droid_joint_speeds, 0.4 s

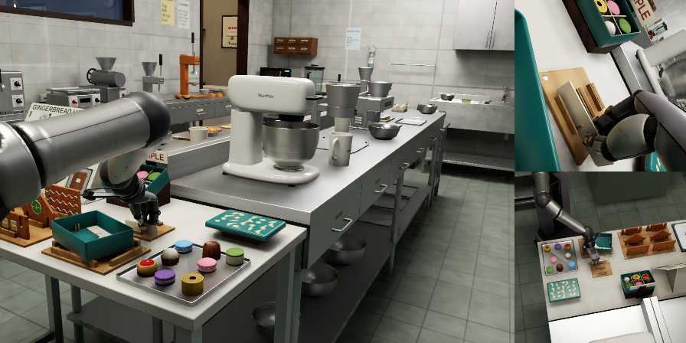R joints 106 37 43 81 57 42 -99, 640 -234 24, 8 -13 -99, 97 -23 10, 0, tips 13 33 104, 17 44 105, 4 41 105, -10 38 101. Torso joints 789. Base. Camera -407 -485 441, 97 -2 -25, -1 -100 4

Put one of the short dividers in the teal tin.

[-0.02, -0.01, 0.00, -0.01, -0.01, -0.01, 0.02, 1.00, 0.001, -0.008, 0.003, 0.000, 0.008, 0.004, 0.000, 0.005, 0.002, 0.000, 0.000, 0.000, 0.000, 0.000, 0.000, 0.000]
